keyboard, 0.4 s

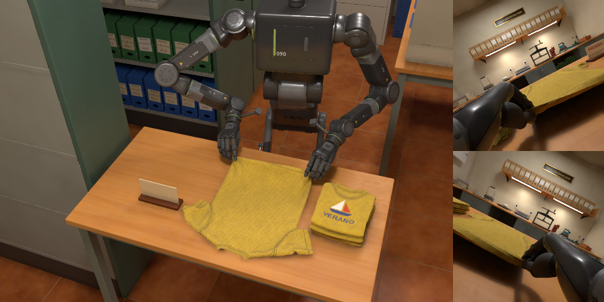R -30 1210 1426, 4 79 -61, -30 -58 -76, 0, tips 16 42 125, 23 55 127, 3 47 126, -12 47 121, -28 49 109. L 240 1209 1314, -46 79 -41, 33 58 75, 0, tips 16 -40 124, 22 -51 126, 3 -46 125, -13 -47 122, -27 -49 110. Base. Camera 1260, -3 64 77, 100 5 0

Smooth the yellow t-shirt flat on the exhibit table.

R> d9 f13 w20 i1 q1 L> d7 f14 w19 i1 l1
